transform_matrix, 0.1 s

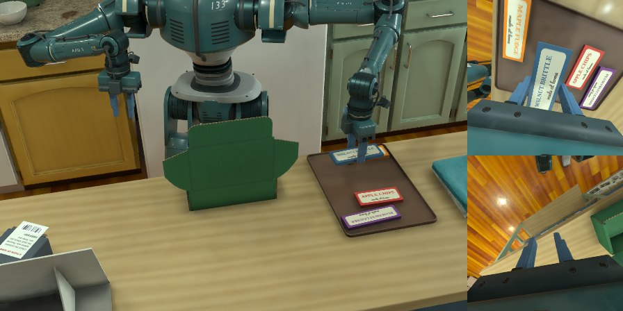R 328 -190 1042, 10 0 -100, 0 100 0, 35. L 332 472 958, 0 0 -100, 91 42 0, 54. Base. Camera 1703 409 1938, -79 -16 -59, -17 98 -4
right matrix: -0.995 -0.004 0.098 0.328 -0.004 1.000 -0.003 -0.190 -0.098 -0.003 -0.995 1.042; gripper: 0.035
left matrix: -0.417 0.909 0.003 0.332 0.909 0.417 0.002 0.472 0.001 0.004 -1.000 0.958; gripper: 0.054
base: 0.000 0.000 0.000

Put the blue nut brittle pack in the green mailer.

right matrix: -0.995 -0.004 0.098 0.328 -0.004 1.000 -0.002 -0.189 -0.098 -0.002 -0.995 1.042
left matrix: -0.417 0.909 0.001 0.332 0.909 0.417 0.001 0.473 0.000 0.002 -1.000 0.966; gripper: 0.049
